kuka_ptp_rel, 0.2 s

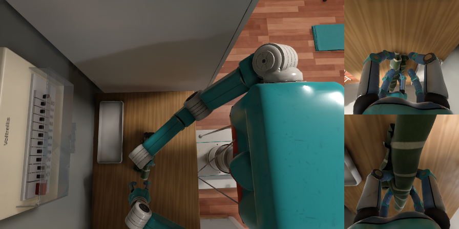R joints 37 -5 -30 64 16 -96 -88, 450 -35 48, 1 0 -100, -62 78 -1, 27, tips 0 -20 122, 21 0 122, 0 21 122, -22 0 122. L joints 31 10 -24 85 34 -93 -101, 478 99 101, 10 -29 -95, 73 67 -13, 44, tips 0 29 123, 29 0 123, 0 -29 123, -29 0 123. Torso joints 560. Base. Camera 337 -31 1111, -1 -18 -98, -100 5 0

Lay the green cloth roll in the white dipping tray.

R: PTP_REL {A1 1.01, A2 1.85, A3 0.68, A4 0.61, A5 0.70, A6 0.20, A7 -1.83}
R: GRIP(23.9)
R: SET_index({index_x -1.1, index_y 0.0, index_z 0.0})
L: GRIP(44.5)
